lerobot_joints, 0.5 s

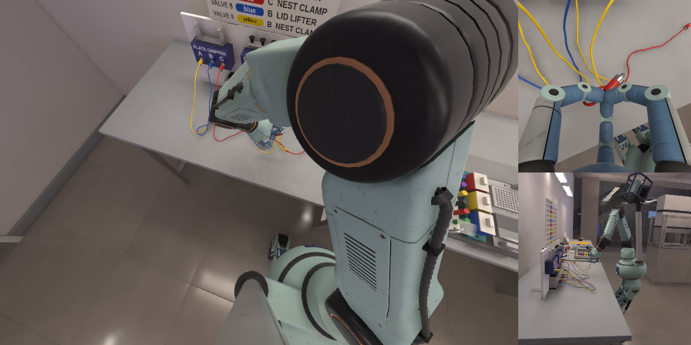R joints -53 30 105 -51 59 -145, 387 290 129, 43 -42 -80, -61 -79 8, 1, tips 0 -8 132, 7 3 129, -6 7 133. Torso joints 285. Base. Head 18 68. Camera 26 228 661, 35 12 -93, 31 -95 0
{"j1.pos": -53.4, "j2.pos": 30.1, "j3.pos": 105.1, "j4.pos": -51.4, "j5.pos": 59.3, "j6.pos": -145.2, "grip.pos": 0, "thumb_x.pos": 0.0, "thumb_y.pos": -8.1, "thumb_z.pos": 132.2, "index_x.pos": 6.6, "index_y.pos": 3.5, "index_z.pos": 128.8, "middle_x.pos": -6.3, "middle_y.pos": 6.8, "middle_z.pos": 132.9, "t1.pos": 285.4, "forward.pos": 0.0, "left.pos": 0.0, "turn_left.pos": 0.0, "pan.pos": 18.2, "tilt.pos": 68.1}

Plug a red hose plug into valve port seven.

{"j1.pos": -52.3, "j2.pos": 30.0, "j3.pos": 110.0, "j4.pos": -78.5, "j5.pos": 43.3, "j6.pos": -149.5, "grip.pos": 0, "thumb_x.pos": 0.0, "thumb_y.pos": 0.6, "thumb_z.pos": 125.9, "index_x.pos": 0.6, "index_y.pos": -0.2, "index_z.pos": 124.3, "middle_x.pos": 4.8, "middle_y.pos": -2.6, "middle_z.pos": 122.3, "t1.pos": 285.4, "forward.pos": -0.1, "left.pos": 0.0, "turn_left.pos": 0.0, "pan.pos": 18.1, "tilt.pos": 68.1}
